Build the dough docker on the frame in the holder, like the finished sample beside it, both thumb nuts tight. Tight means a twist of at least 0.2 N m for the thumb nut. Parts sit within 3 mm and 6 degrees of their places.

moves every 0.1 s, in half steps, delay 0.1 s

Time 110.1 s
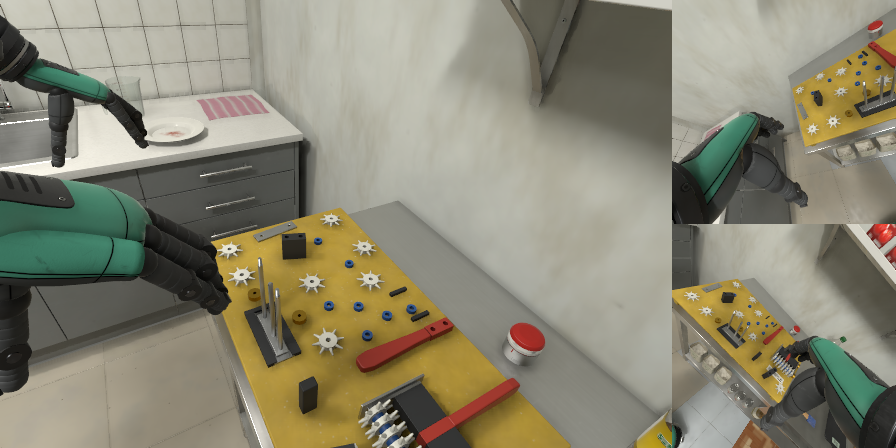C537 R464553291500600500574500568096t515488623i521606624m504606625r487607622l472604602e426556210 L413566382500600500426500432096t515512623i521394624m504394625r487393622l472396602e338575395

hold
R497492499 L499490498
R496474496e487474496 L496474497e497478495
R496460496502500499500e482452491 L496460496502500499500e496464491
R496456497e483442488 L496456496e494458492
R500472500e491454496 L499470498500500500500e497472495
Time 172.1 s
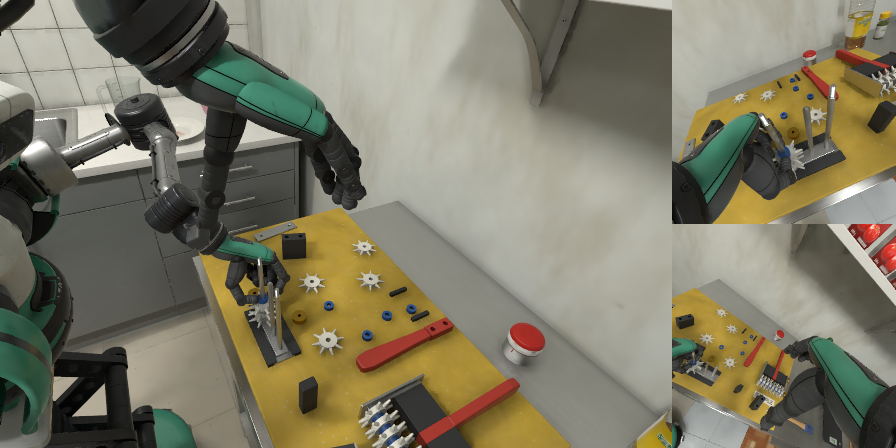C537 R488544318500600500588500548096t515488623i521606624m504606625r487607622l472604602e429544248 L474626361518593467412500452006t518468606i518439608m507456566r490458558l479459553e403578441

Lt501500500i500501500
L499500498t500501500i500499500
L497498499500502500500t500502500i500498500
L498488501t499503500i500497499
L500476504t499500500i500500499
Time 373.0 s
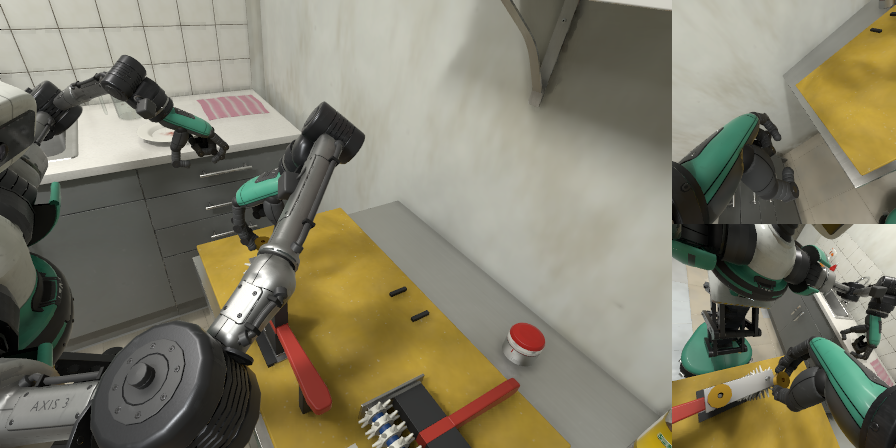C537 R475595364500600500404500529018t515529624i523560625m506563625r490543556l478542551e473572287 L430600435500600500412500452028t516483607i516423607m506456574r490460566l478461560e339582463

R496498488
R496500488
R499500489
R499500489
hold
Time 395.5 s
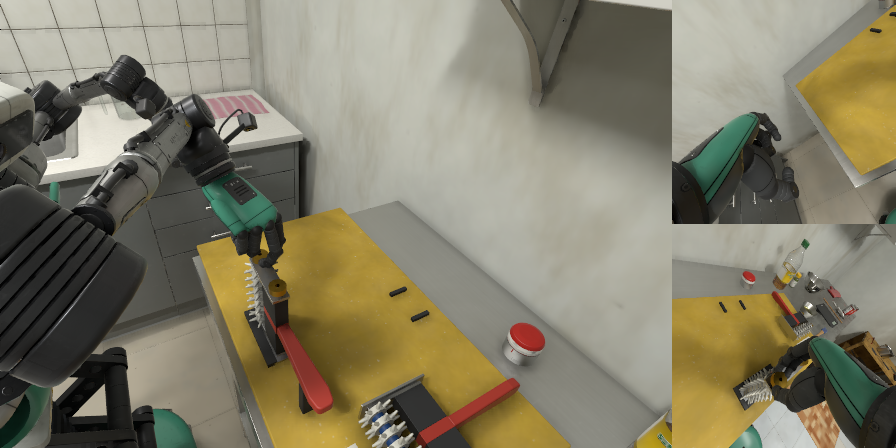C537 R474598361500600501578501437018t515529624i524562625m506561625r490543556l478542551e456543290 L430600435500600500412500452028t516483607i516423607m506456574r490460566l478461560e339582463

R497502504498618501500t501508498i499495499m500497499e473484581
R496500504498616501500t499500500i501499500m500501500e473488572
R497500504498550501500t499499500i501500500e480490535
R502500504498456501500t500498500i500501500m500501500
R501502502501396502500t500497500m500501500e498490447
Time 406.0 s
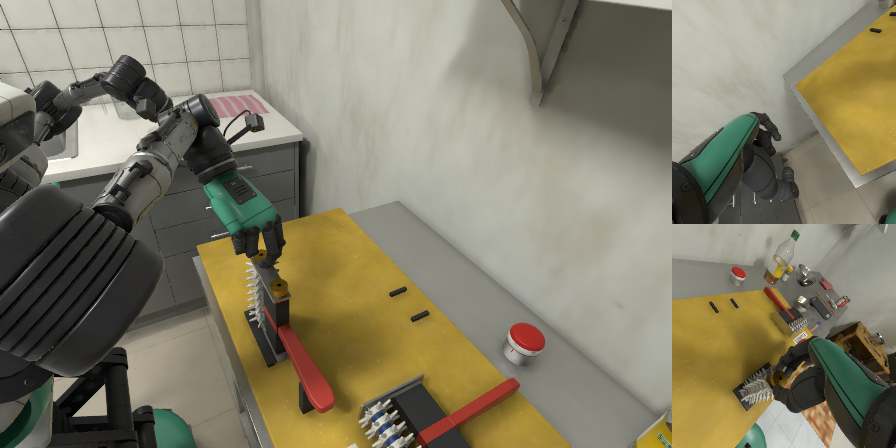C537 R475598361500600501575500434018t515530623i524564626m506561624r490543556l478541551e457545293 L431600435500600500412500452028t516483607i516423607m506456574r490460566l478461560e339582463

R496500504498558501500e474478547
R497500504499558503500m500494498
R497498504501560502500e488494539
R498500505501560502500
R498500505498560501500e488496535
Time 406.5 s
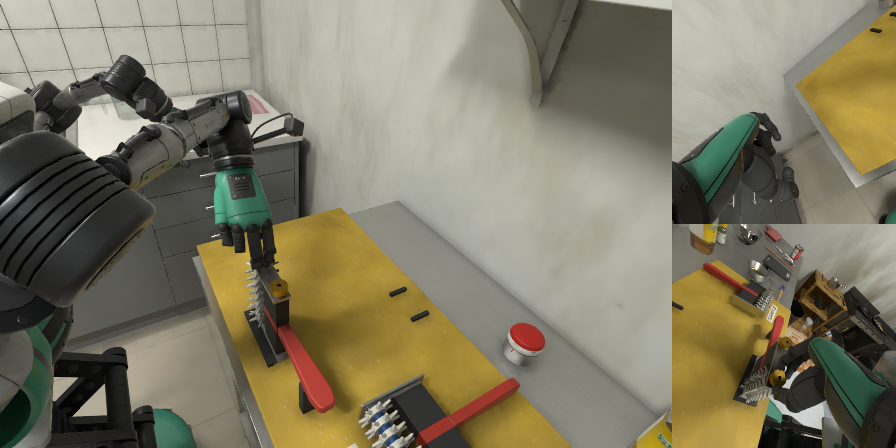C537 R474599362500600501530500405017t516530623i524564625m505560624r490543556l478541551e452541303 L430600435500600500412500452028t516483607i516423607m506456574r490460566l478461560e339582463

R497498504498556501500e483492533
R497498504500538500500
R499498503501516502500
hold
hold
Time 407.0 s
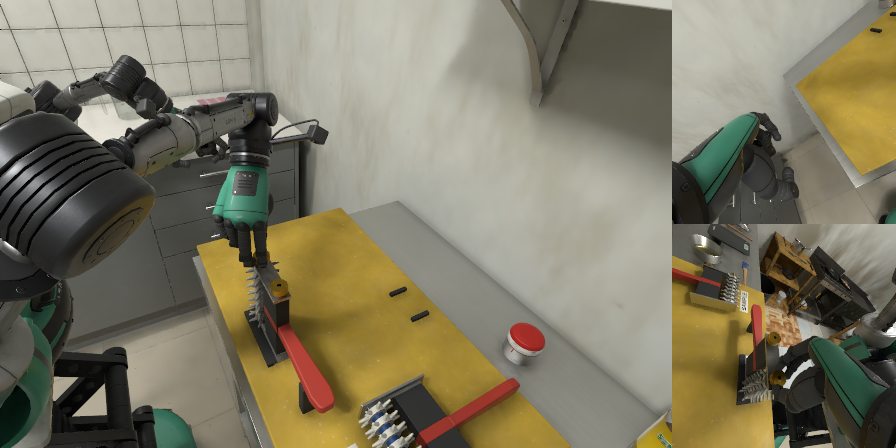C537 R474599362500600500497500400017t515530623i524564625m505560624r490543556l478541551e450540309 L430600435500600500412500452028t516483607i516423607m506456574r490460566l478461560e339582463

Rt505513497i498489497m500496499
R498500501500492500500t502505499i499496499m500499500
R498500501500454500500t500499500i500501500m500501500e494492483
R500500500500414500500t500499500
R502500499500392500500t500498500i500501500m500502500e498490443
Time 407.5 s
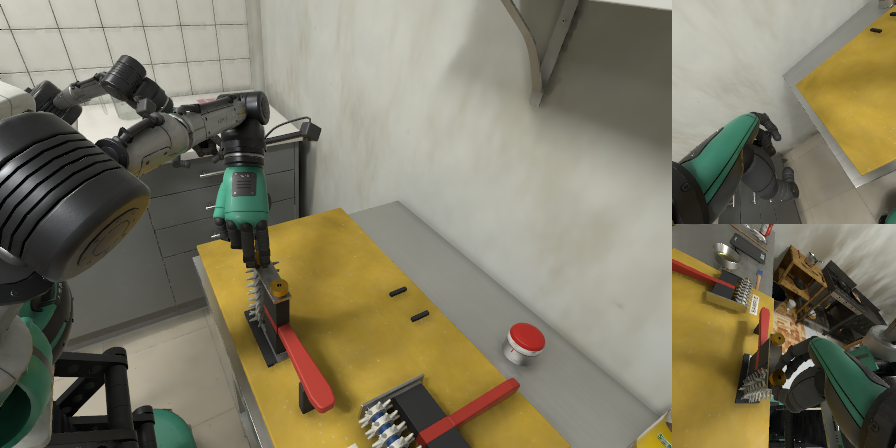C537 R474599362500600500519500402020t516529624i525566626m505561625r490543556l478541551e450539308 L430601435500600500412500452028t516483607i516423607m506456574r490460566l478461560e339582463

R504498498500388500500t500498500i500501500m500503500
R503498501500388500500t500495500i500504499m500507500r500499501l500500501
R502500504500388500500t500494500i499506499m501511500r500498503
R502500504500388500500i499505500m501511500r500497504l501498505e535546404
R501500502500388500500t500497500m501506500r500499506l500499503e547572402
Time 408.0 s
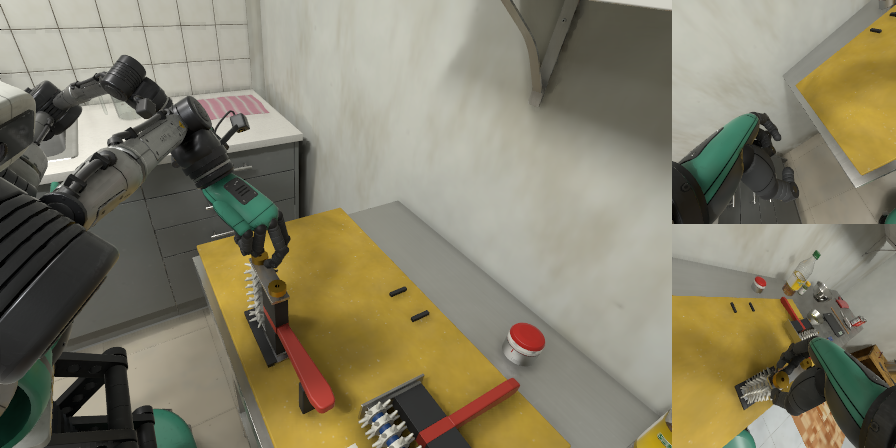C537 R475599362500600500594500465033t515523624i524572625m505571625r490541558l478541552e452540288 L430600435500600500412500452028t516483607i516423607m506456574r490460566l478461560e339582463

R500500500500390500500m501500500l501498504
R500500500502390499500t500499501r500500502l501498503
R498500501501388502500r500500502l501499503
R497500499501388502500r500500502e507574429
R499500498501388502500r500500502
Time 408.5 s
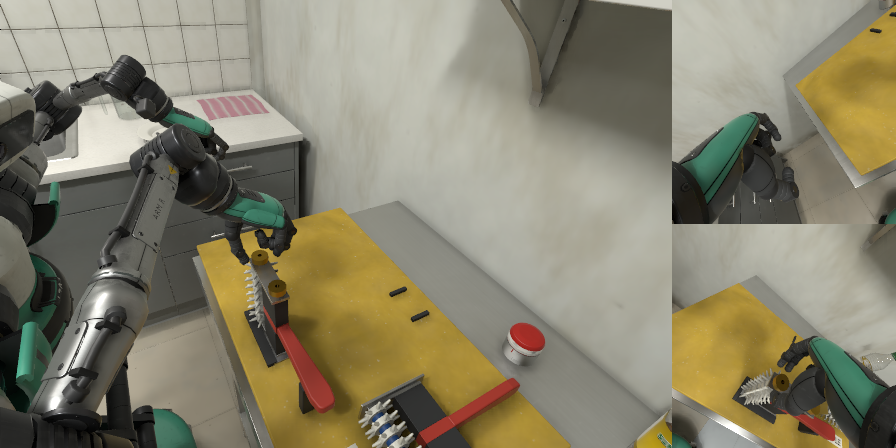C537 R474598363500600499579501562038t515521625i524573626m507573625r490540564l479538558e461560265 L430600435500600500412500452028t516483607i516423607m506456574r490460566l478461560e339582463

R499500498501388502500r500500502l500500501
R499500498501388502500e513540491
R499500498502388504500
R499500498502388504500
R499500498499388503500
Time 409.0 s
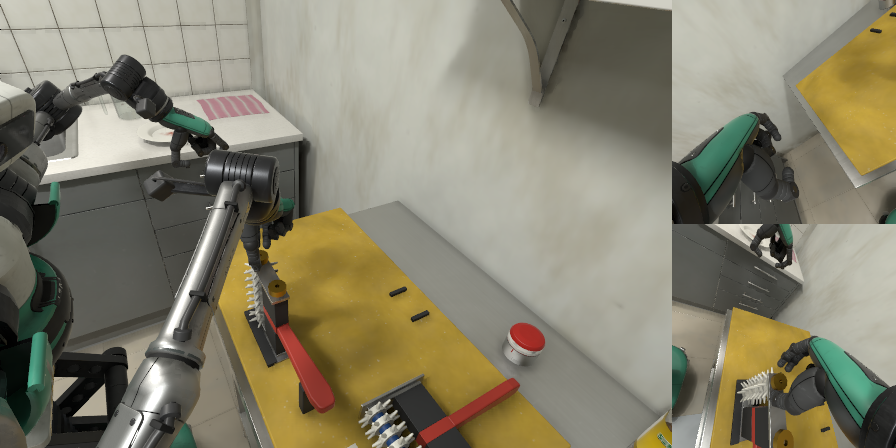C537 R474598362501600500489500599037t515521625i524573626m507573625r490540566l479539559e464572259 L430600435500600500412500452028t516483607i516423607m506456574r490460566l478461560e339582463

R499500498499388503500e536506571
R499500498500392504500t500501500i500498500m500498501
R499500498500416504500t500505499i500497499m500499500
R497502499497444504500t500501500i500498500m500499500e515498553
R498500501496468502500
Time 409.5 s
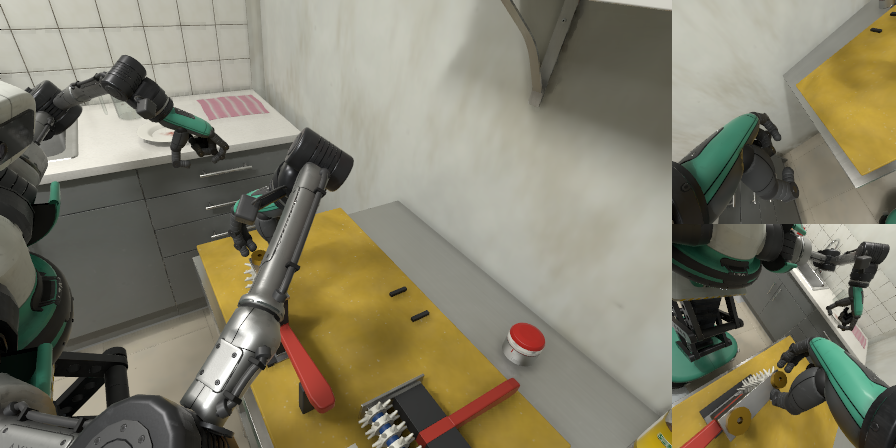C537 R474598362501600501417500555033t515524624i524571625m507572625r490540566l479539559e472575275 L431601435500600500412500452028t516483607i516423607m506456574r490460566l478461560e339582463

R498500501498482501500
hold
R499498498498496501500
hold
R498500501500500500500
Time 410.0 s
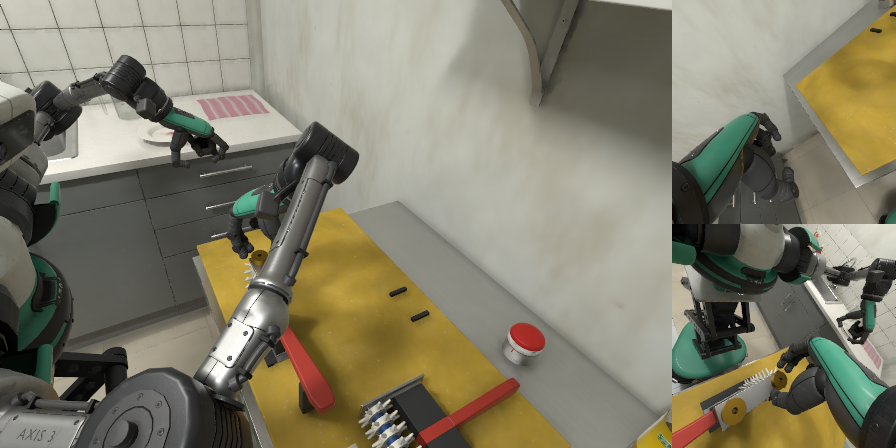C537 R474598362500600500410500544034t515522625i524571626m507572625r490540566l479539559e473575279 L430600435500600500412500452028t516483607i516423607m506456574r490460566l478461560e339582463

hold
R500500500
hold
R501500497
R500500496t500503500i500497500m500498500
Rt500505500i500494500m500495500
Rt500505500i500494500
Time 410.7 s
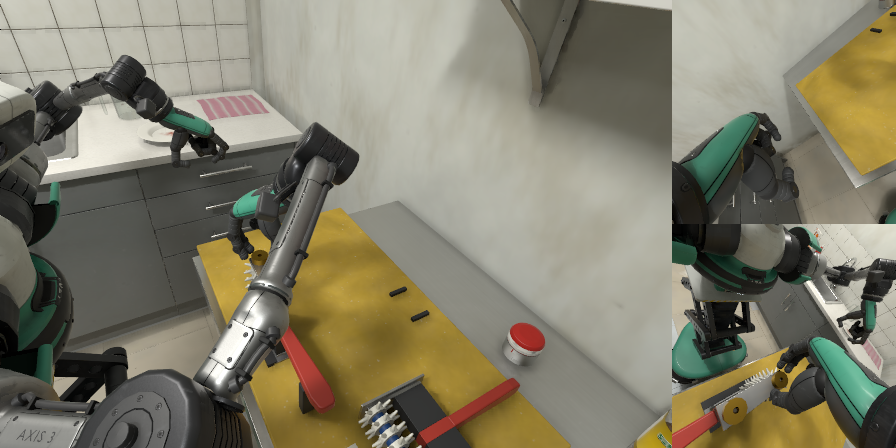C537 R474599361500600500410500544031t515524625i524569626m507571625r490540566l479539559e473575279 L430600435500600500412500452028t516483607i516423607m506456574r490460566l478461560e339582463

Rt500505500i500494500m500495500
Rt500505500i500494500m500495500
Rt499500500i500494500m500495500
Rt500502499i500498499m499500500
Rt501518494i498492497m499493497r500500498l500501499
Rt504535486i497485494m499486493r500500497l501501498
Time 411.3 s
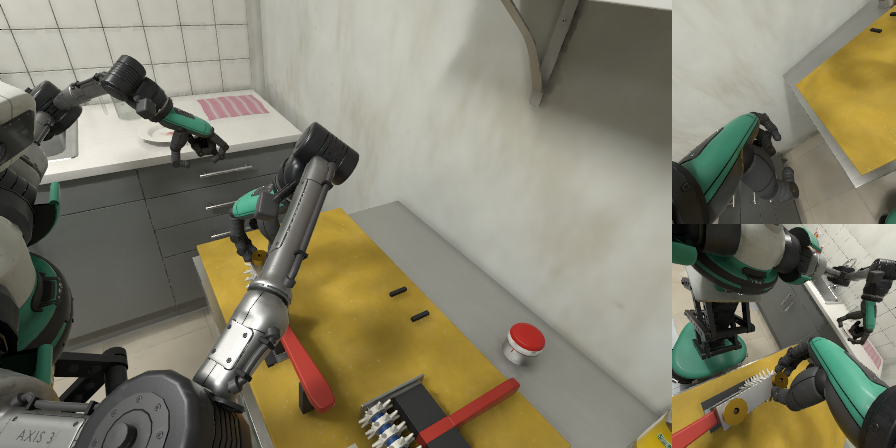C537 R474599361500600500410500544021t515527625i524561626m506564626r490540566l479539559e473575279 L430600435500600500412500452028t516483607i516423607m506456574r490460566l478461560e339582463

Rt505543478i496479491m499480490r500500497l501500497
R498498501t505541479r500500497l501500497
Rt505541479i497478490r500500497
R499498503500504500500m500480490r500500497l500500498
R499498503500508500500r500500497l500500498
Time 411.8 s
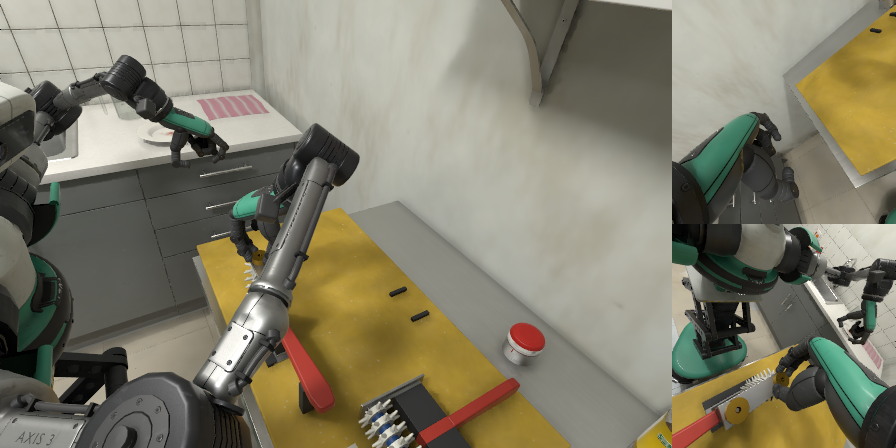C537 R474599361500600500410500544016t515531624i524560625m505563625r490540562l479539556e473575279 L431600435500600500412500452028t516483607i516423607m506456574r490460566l478461560e339582463

R497498504500514500500i493484493m501479490l500500498
R496498506500522500500i493489495m502478489r500501497l500501498
R496498506500528500500
R497498508502532499500t509541478l500501499
R498498510502534499500t512541478i498489495m494477488r499501499l500501499e490492476
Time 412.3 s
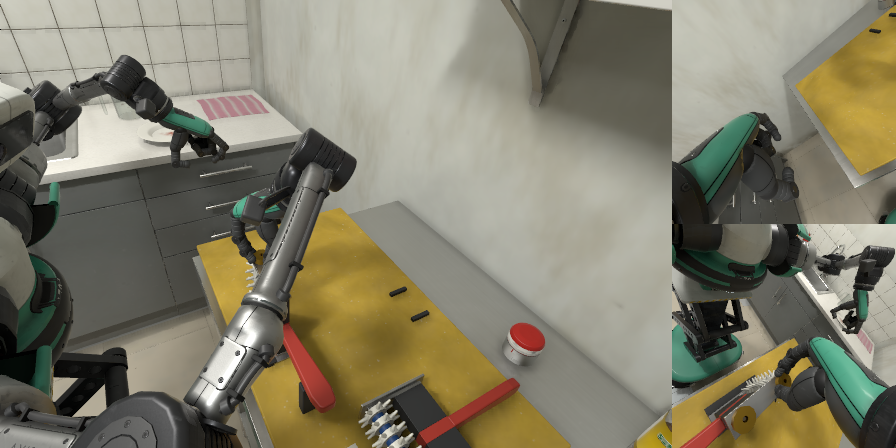C537 R474599360500600500418500557013t511532624i523554623m511565625r490541557l479540552e472575275 L431600434500600500412500452028t516483607i516423607m506456574r490460566l478461560e339582463

R499498512502534499500
R499498512500534500500
R499498512500532500500t514541478i497491496m495475487r500501499l500501499
R499498512500532500500
R501498511502532499500
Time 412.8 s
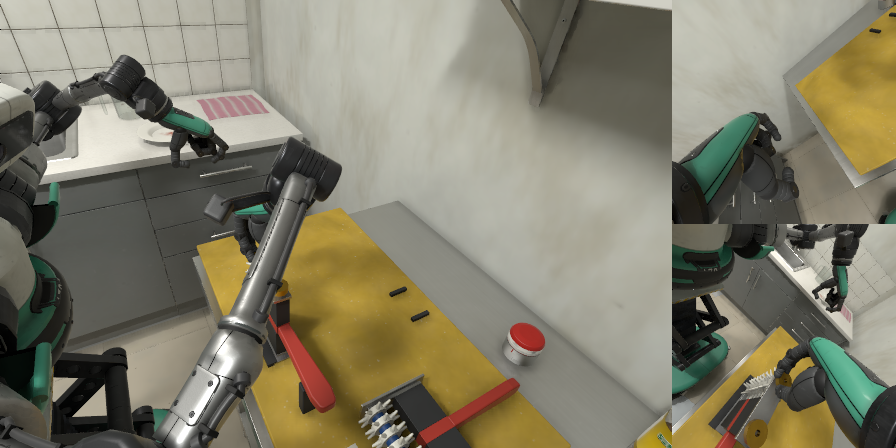C537 R474599360500600500438500578012t511532624i523552623m508565625r490542556l478541551e469575268 L430600435500600500412500452028t516483607i516423607m506456574r490460566l478461560e339582463

R503498510502522499500
hold
Rt498526485i497481492m501481491
Rt497520488i497478490
Ri495477490
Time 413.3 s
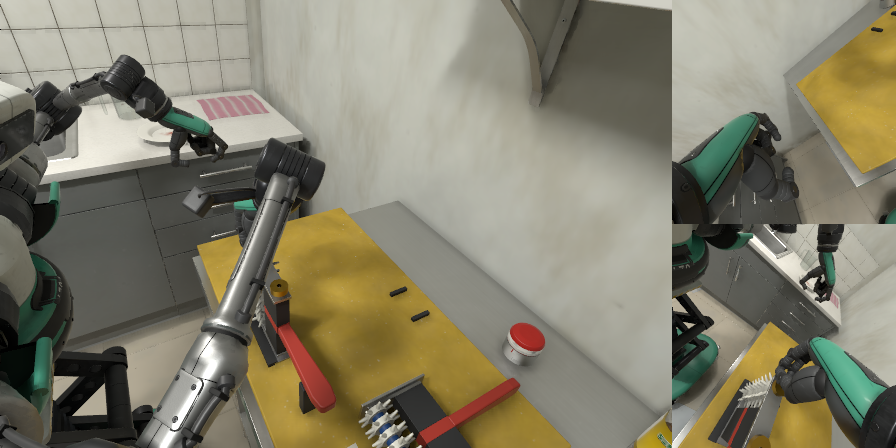C537 R473599363500600500449500586000t522553617i524558625m503554621r490543556l478542551e468575266 L430601436500600500412500452028t516483607i516423607m506456574r490460566l478461560e339582463

R502500495500500500500t499520488i493477490m503488494 B500500500
Rt500520487m502495498
Rt501520487
hold
hold
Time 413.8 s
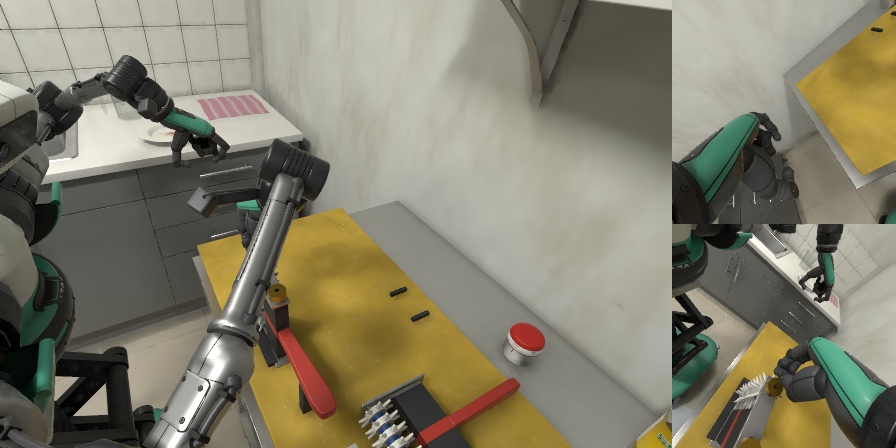C537 R474599363500600500449500586000t519553617i524557626m506544618r490543556l478542551e469575266 L431601436500600500412500452028t516483607i516423607m506456574r490460566l478461560e339582463

Ri495477489
Rt501519489i495478490m499498499
R498498492t499505497i498489494m500506502r500499502l500499501
R501498488499488498500t497481505i500505499m501519506r500498506l501498504
R504500487499448498500t497468507i501514500m501522507l501498506
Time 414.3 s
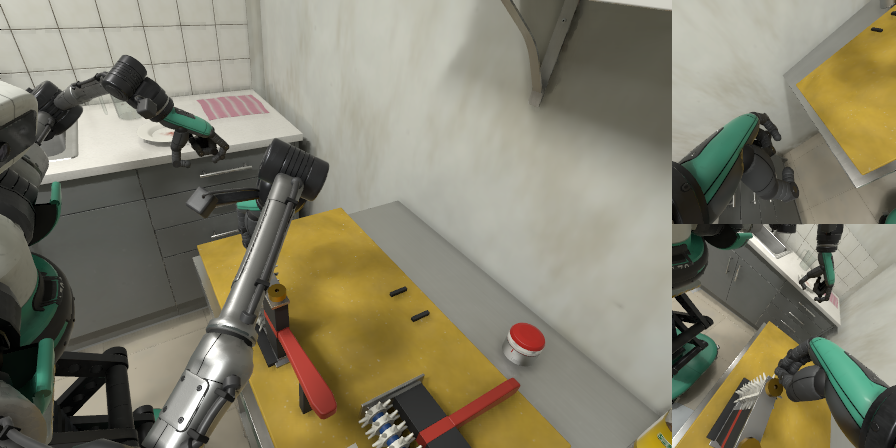C537 R474599363500600500449500586000t518553618i523558626m506545618r490542556l478542551e469575266 L430601436500600500412500452028t516483607i516423607m506456574r490460566l478461560e339582463

R505502488500420500500t497479508i500502501m500511506
R506504495498426501500t498474506i500503500m500507502r500500502e519502555
R505510497498450501500t499474504i500505500m500508501r500500502l500500502e512498541
R505510497498470501500t498470503m500508500r500500502e505498524
R509510496500484500500t498468503r500500502l500500502
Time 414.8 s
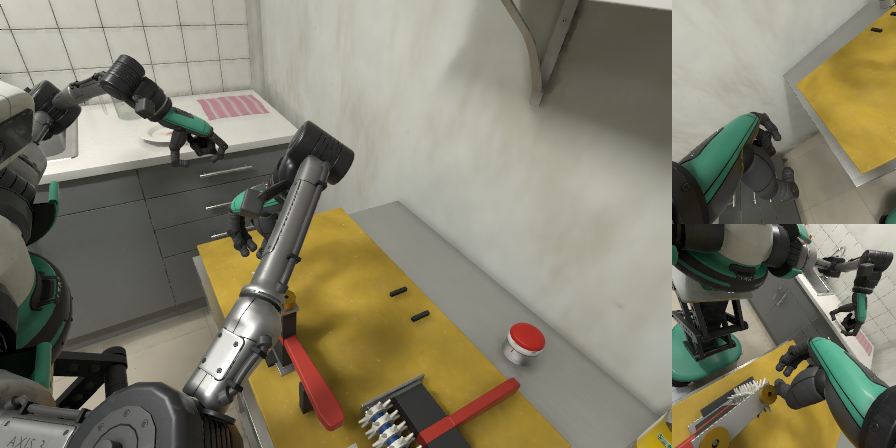C537 R473597362500600501414500551014t517538621i524567625m506567625r490541563l479540557e472575277 L430600436500600500412500452028t516483607i516423607m506456574r490460566l478461560e338582463

R511510495500492500500t497467503r500500502
Rt497465503
Rt497464502l501499501
Rt497464502
Rt497463502
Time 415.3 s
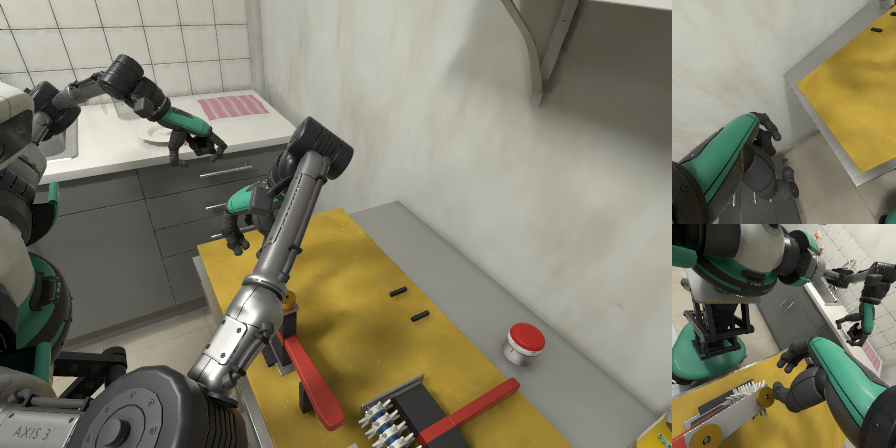C537 R472597362500600501410500544024t517533622i524571626m506571625r490541565l479539559e473575279 L429600436501600500412500452028t516483607i516423607m506456574r490460566l478461560e339582463

R519512493t496462502
Rt497479503i500495500m500496500
R521514494t498490503i500493500m500495500
Rt498493502i500493499m500495500
Rt498493503i500493500m500495500
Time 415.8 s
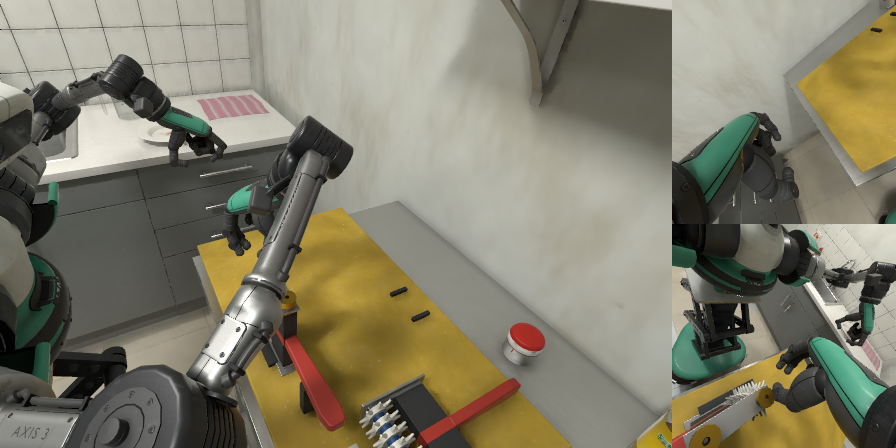C537 R473597362500600501410500544019t517534622i524567626m506568625r490540566l479539560e473575279 L429600436501600500412500452028t516483607i516423607m506456574r490460566l478461560e339582463

Rt498493503i500494500m500495500
Ri500495500m500495500
Rt497493504i499494500m500495500
Ri500494500m500495500
Rt497494503i500494500m500495500
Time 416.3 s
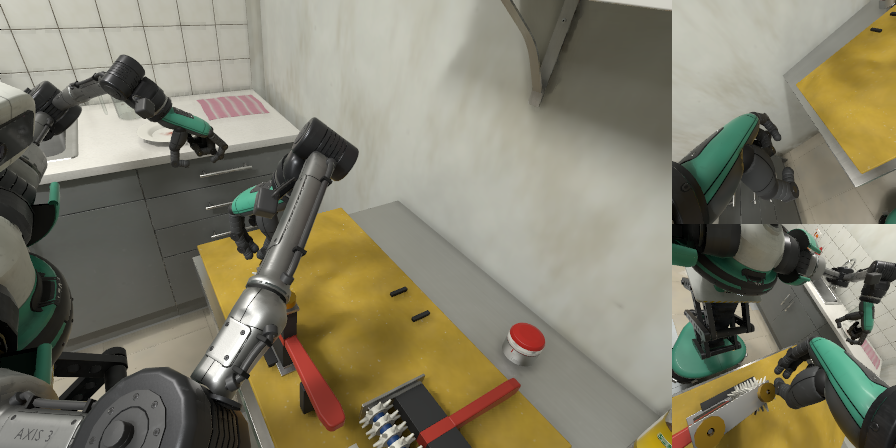C537 R474597361500600501410500544004t518540621i524558626m506560625r490540566l479539560e473575279 L430600435500600500412500452028t516483607i516423607m506456574r490460566l478461560e339582463

Rt500498502i500494499m500495499
Rt500500502m500495500
Rt500501501m500495500
Rt501503501
Rt501502499m500499499
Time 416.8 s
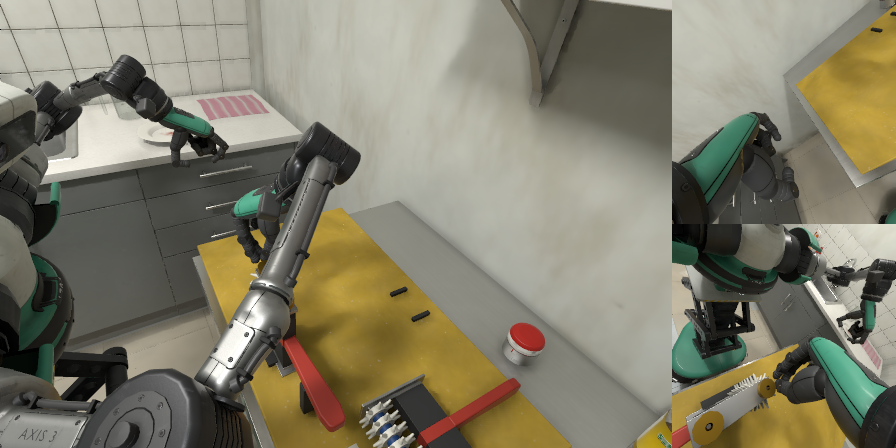C537 R475598361500600501410500544000t514540624i524550625m506552625r490540566l479539560e473575279 L430600435500600500412500452028t516483607i516423607m506456574r490460566l478461560e339582463

Rt503514495i498493498m499493496r500500499l500501498
Rt504528486i496486494m498486492r500500497l500500497
Rt507539476i494480489m498480487l501500497
Rt506538476i493482490m497481488r500500497l501500497
Ri493484491r500500497
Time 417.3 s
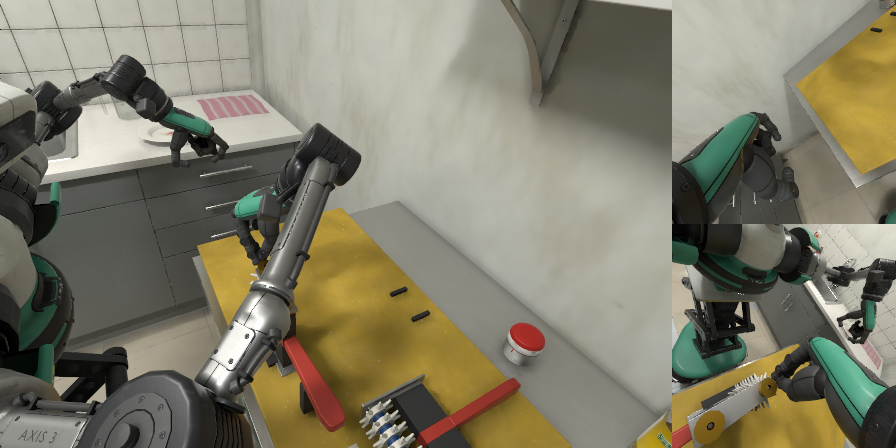C537 R475599361500600501410500544000t516546622i525547624m508549624r490540563l479539557e473575279 L430600435500600500412500452028t516483607i516423607m506456574r490460566l478461560e339582463

R498498501t506534478i494483490r500500497l500500498
Ri494482490r500500497l500500498
Rt506531480i495484491m498483489r500501497l500501498
Rt506530482m498483490l500501498
Rt506531481
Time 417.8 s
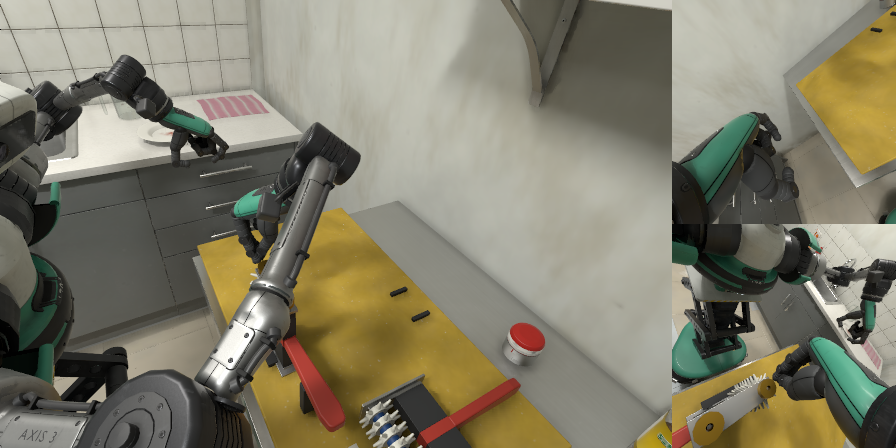C537 R475598361500600501410500544000t515548622i524547624m506549624r490540559l479540553e473575279 L430600435500600500412500452028t516483607i516423607m506456574r490460566l478461560e339582463

Rm498483489r499501499l500501499
Rt505528483i495486492m498485490
Rt503511493i499498498m500497496r500500502l500500502
R499500498500486500500t501486501i500516501m500515501r500499507l501498506
R499500498500456500500t500473503i500520501m501522501r500499505l500499504
R499500498500440500500t500489504i500505501m500504502
R500500500498448501500t500490502i500503500m500501500r500500502l500500502e506498546
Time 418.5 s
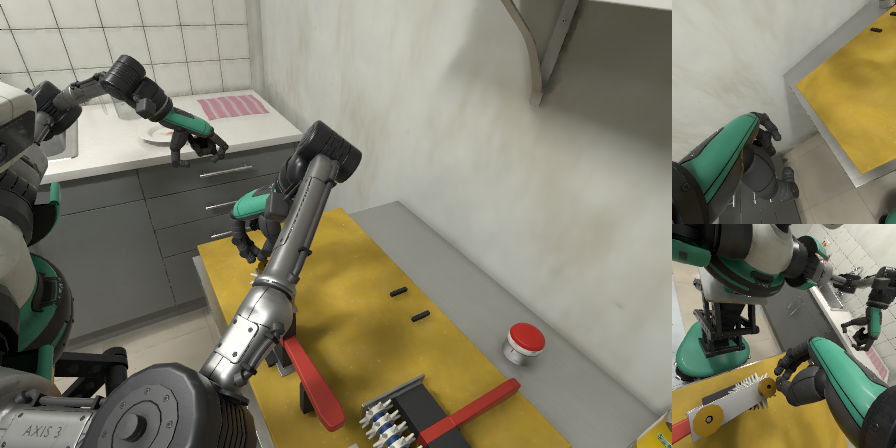C537 R474598361500600501405500531008t515539622i524561625m507563625r490541563l479539557e474575283 L430600435500600500412500452028t516483607i516423607m506456574r490460566l478461560e339582463

R502500499498466501500t501489501i499505500m499503500
R501498497499480498500t500489500i499510500m500509500r500500502
R501498497499488498500t500493500r500500502l501500501
hold
hold
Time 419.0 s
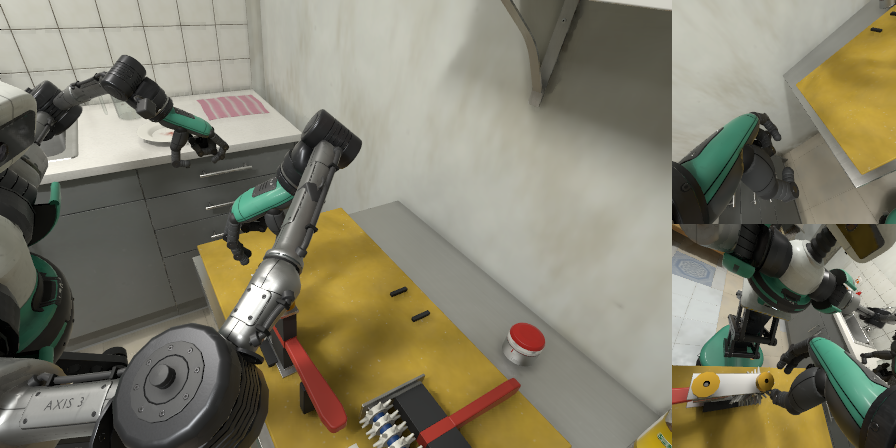C537 R475598361500600500400500502033t515523624i523570625m507570626r490540565l479539559e475575290 L430600435500600500412500452028t516483607i516423607m506456574r490460566l478461560e339582463

hold
hold
R498500501
R498502501t500504500i500497500m500496500
Rt500506500i500495500m500494500
Ri500495500m500494500
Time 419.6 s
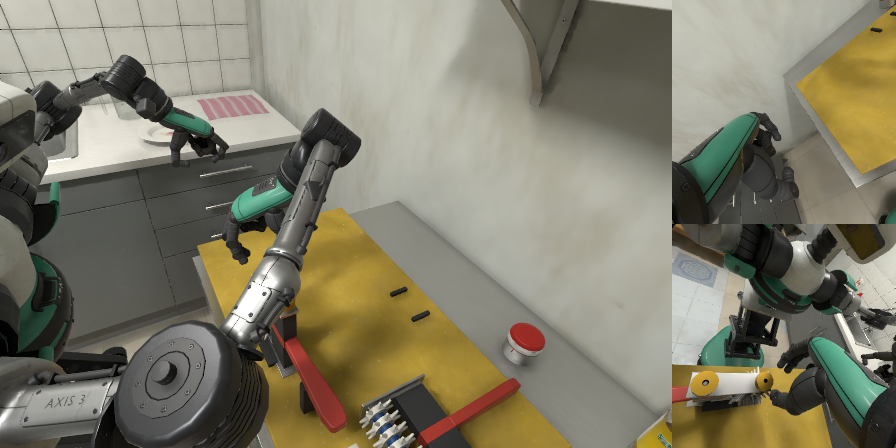C537 R474598361500600500400500501033t515523624i523571626m507570626r490540566l479539559e475575291 L430600435500600500412500452028t516483607i516423607m506456574r490460566l478461560e339582463

Rt500505500i500494500m500494500
Rt500504500i500495500m500494500
Rt500504500i500494500m500494500
Rt500504500i500494500m500494500
Rt500504500i500494500m500494500
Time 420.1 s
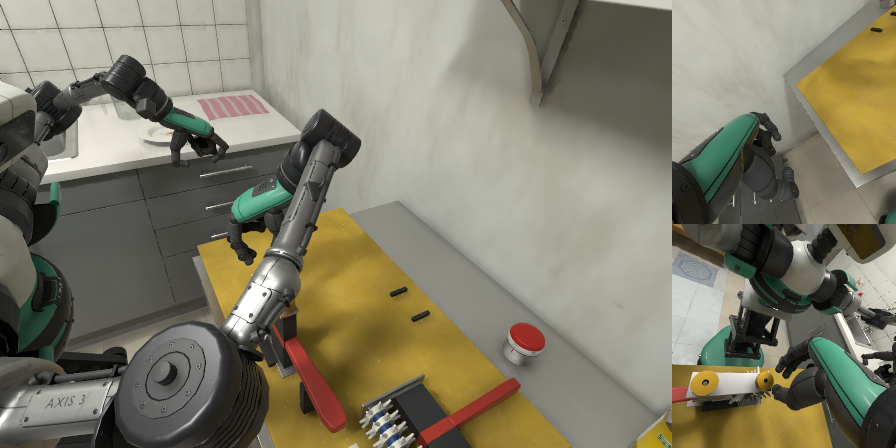C537 R475599361500600500400500501015t515531624i523562626m507560626r490540566l479539559e475575291 L430600435500600500412500452028t516483607i516423607m506456574r490460566l478461560e339582463

Rt500504500i500494500m500494500
Rt500504500i500494500m500494500
Rt500505500i500494499m500496499
Rt500505500
Rt500505500i500498500
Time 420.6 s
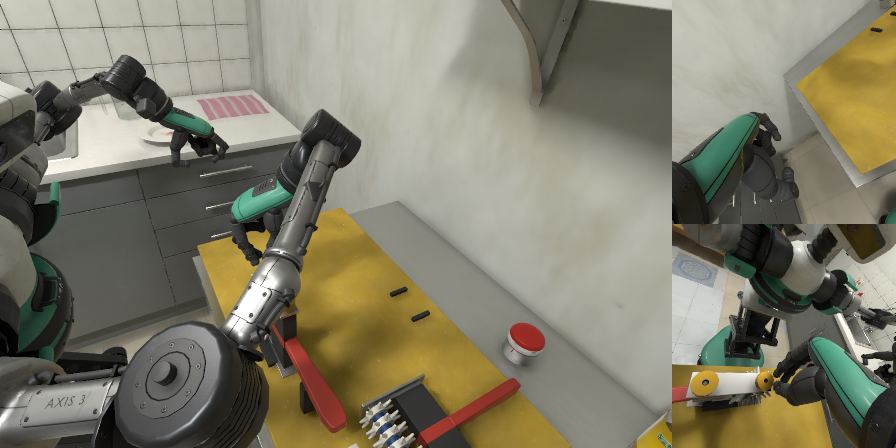C537 R475599361500600500400500501000t515537624i524552626m507551626r490540566l479539559e475575291 L430600435500600500412500452028t516483607i516423607m506456574r490460566l478461560e339582463

Rt500501500
Rt501512496i498494498m499495498r500500499l500500499
Rt502523490i497488495m498489494r500500497l500500498
Rt505538478i495481490m498482489l500500497
Rt506538476i494482490m499482488r500500498
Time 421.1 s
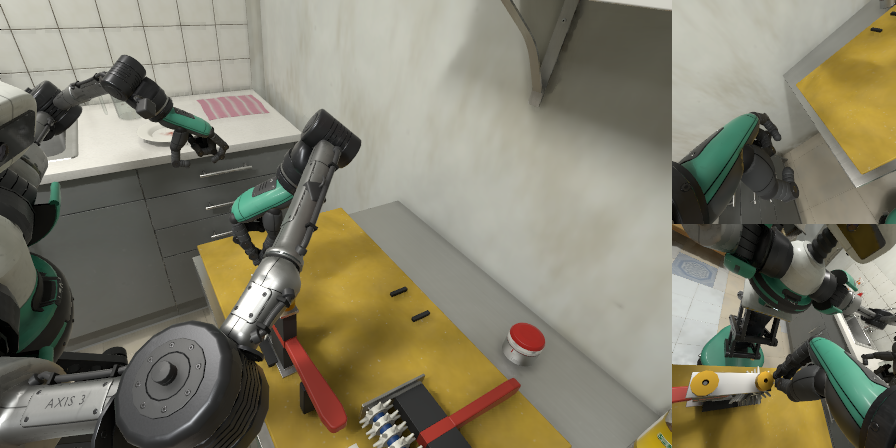C537 R475599361500600500400500501000t515543624i524549625m505548624r490540565l479539558e475575291 L430600435500600500412500452028t516483607i516423607m506456574r490460566l478461560e339582463

Rt504522487i496490494m501493494l501500500
Rt501494499i500509500m501514501r500500502l500500502
Rt500474503i501521501m501525504
R500498500t499485504i500503500m501512504r500500502l500500502
Rt499490503i500502500m501505502
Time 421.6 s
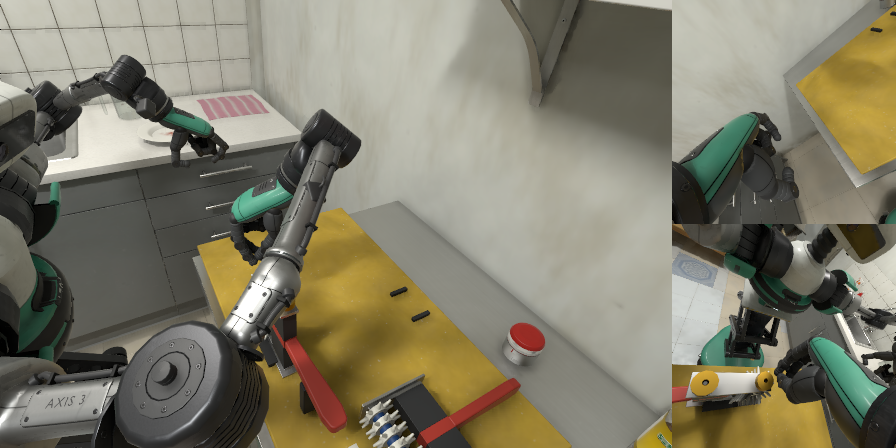C537 R475599361500600500400500501001t516542621i524560626m505556623r490540565l479539558e475575291 L430600435500600500412500452028t516483607i516423607m506456574r490460566l478461560e339582463

Rt500494500i499503499m501504500r500500501
Rt500490500i500511500m501510500
Ri500509500
hold
hold
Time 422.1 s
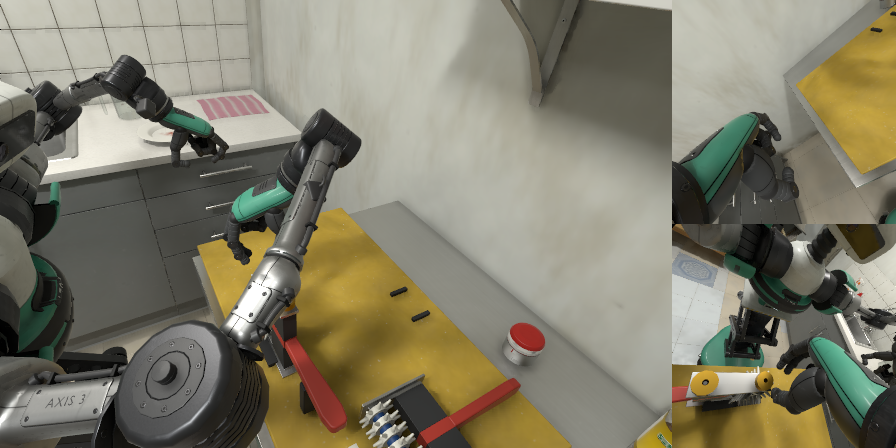C537 R475598361500600500400500501031t515524624i524570626m507570625r490540566l479539559e475575291 L430600435500600500412500452028t516483607i516423607m506456574r490460566l478461560e339582463

hold
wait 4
Rt500505500i500495500m500495500
hold
Rt500505500i500495500m500495500
Rt500504500i500495500m500495500
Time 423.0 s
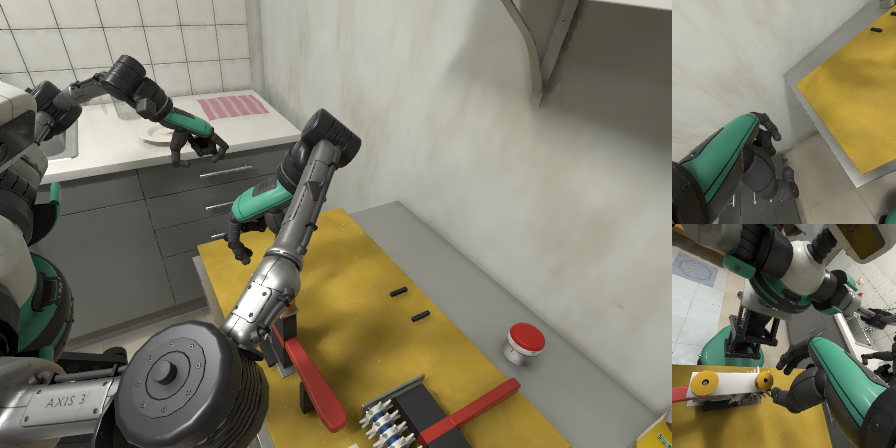C537 R475598361500600500400500501026t515526624i524567625m507567625r490540566l479539559e475575291 L430600435500600500412500452028t516483607i516423607m506456574r490460566l478461560e339582463

Rt500504500i500495500m500495500
Rt500504500i500495500m500494500
Rt500504500i500495500m500494500
Rt500504500i500495500m500494500
Rt500504500i500494500m500494500
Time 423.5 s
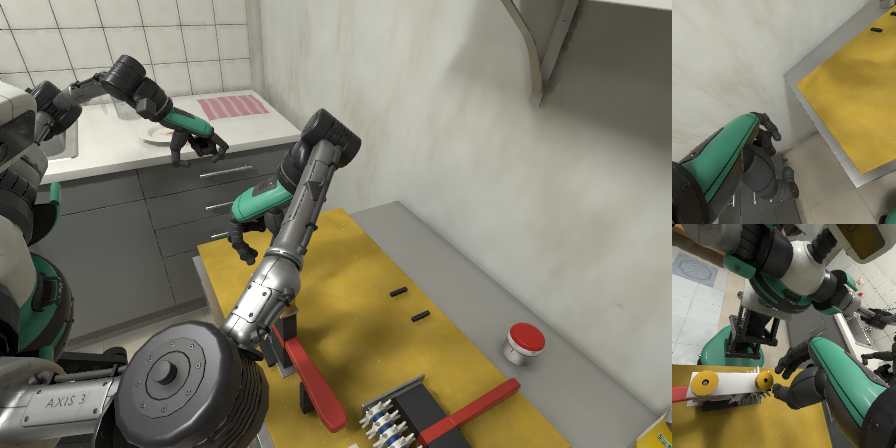C537 R475598361500600500400500501011t515532624i524559626m507558626r490540566l479539559e475575291 L430600435500600500412500452028t516483607i516423607m506456574r490460566l478461560e339582463

Rt500504500i500494500m500494500
Rt500505500i500494500m500495500
Rt500505500
Rt500505500
Rt500505500
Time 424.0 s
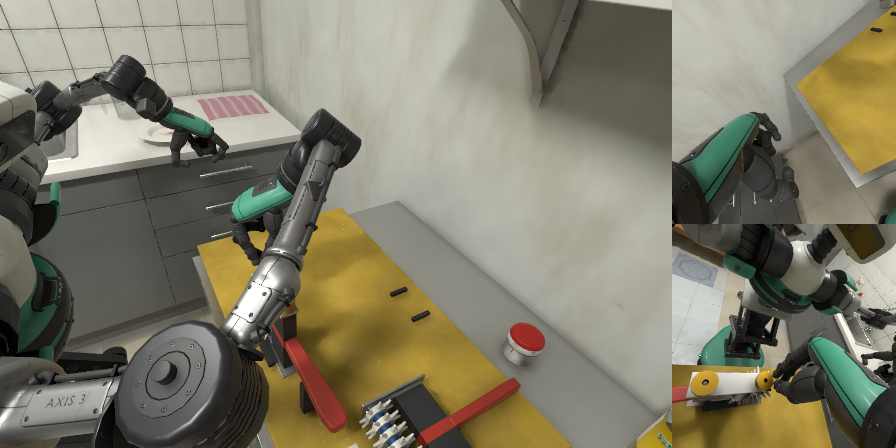C537 R475598361500600500400500501000t515539625i524551626m507551626r490540566l479539559e475575291 L430600435500600500412500452028t516483607i516423607m506456574r490460566l478461560e339582463

Rt501510496i498494498m499495497r500500499
Rt502519492i497490496m499491495r500500497l500500498
Rt503527486i496485493m498486492
Rt504530484i496487494m498486491
Rt502515492i498496497m499497496r500500501
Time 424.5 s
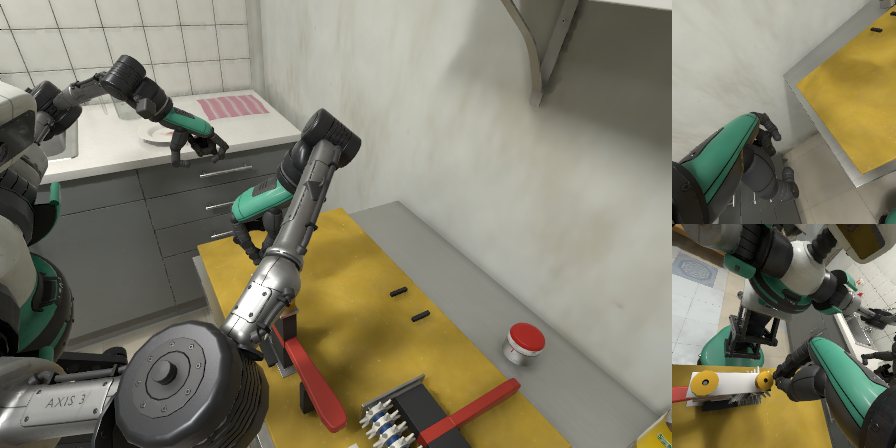C537 R475598361500600500400500501000t515544623i523549625m507548624r490540563l478539557e475575291 L430600435500600500412500452028t516483607i516423607m506456574r490460566l478461560e339582463

Rt500491500i501513500m500515501r500500502l501500502
R499500498t500477502i502519501m501523502r500500502l500500502
R497500499t500492502i501503500m500505501r500500502l500500502
Rt500494501i501501499m499501500
Rt500495500i500504499m499503499
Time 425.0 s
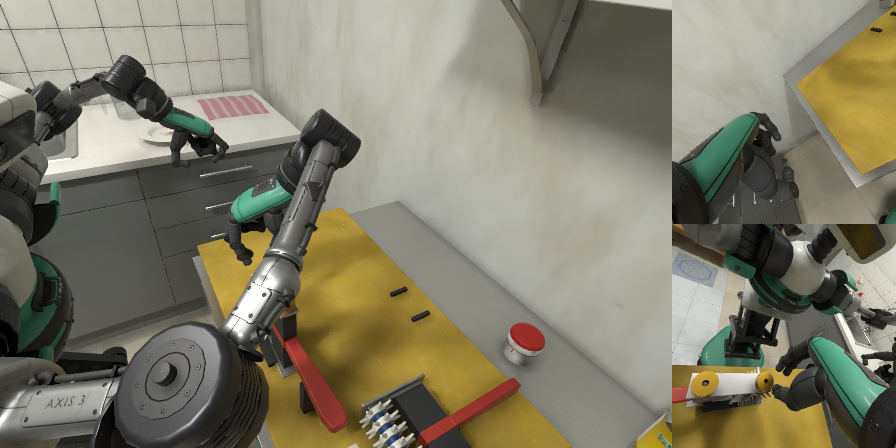C537 R474599361500600500400500501016t515532624i524562626m507563625r490540566l478539559e475575291 L430600435500600500412500452028t516483607i516423607m506456574r490460566l478461560e339582463

Rt500490500i500511500m500510500
hold
hold
hold
hold
hold
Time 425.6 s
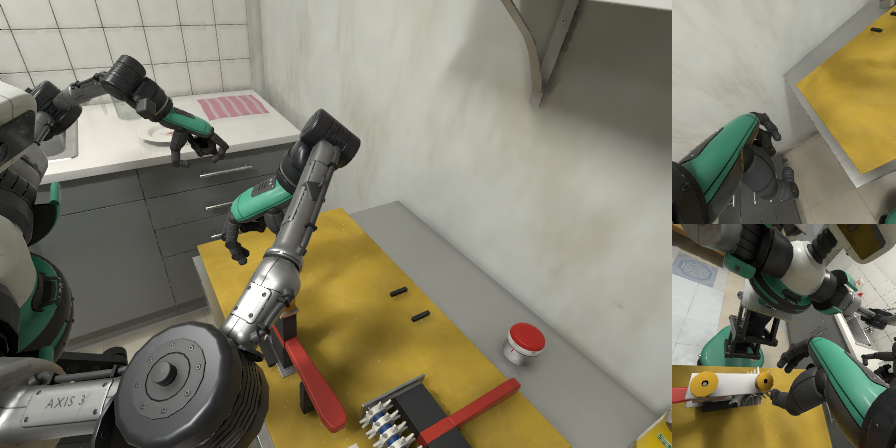C537 R474599361500600500400500501034t515523624i524572626m506571625r490540566l478539560e475575291 L430600435500600500412500452028t516483607i516423607m506456574r490460566l478461560e339582463

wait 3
R502500499
Rt500502500i500497500m500497500
Rt500504500i500494500m500495500
Rt500504500m500495500
Rt500504500i500494500m500495500
Rt500503500i500494500m500495500
Rt500503500i500494500m500495500
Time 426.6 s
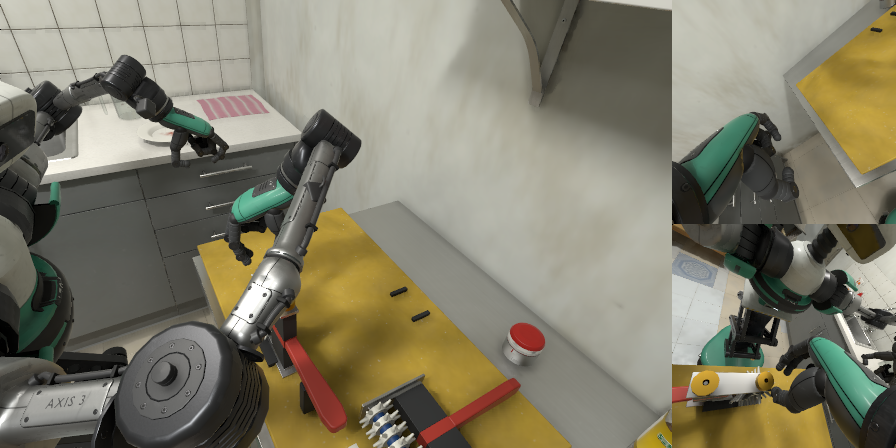C537 R475599361500600500400500501024t515527624i524565626m506566625r490540566l478539560e475575291 L430600435500600500412500452028t516483607i516423607m506456574r490460566l478461560e339582463

Rt500503500i500494500m500495500
Rt499504500i500494500m500495500
Rt499504500i500494500m500495500
Rt500504500i500494500m500495500
Rt500504500i500495499m500495500
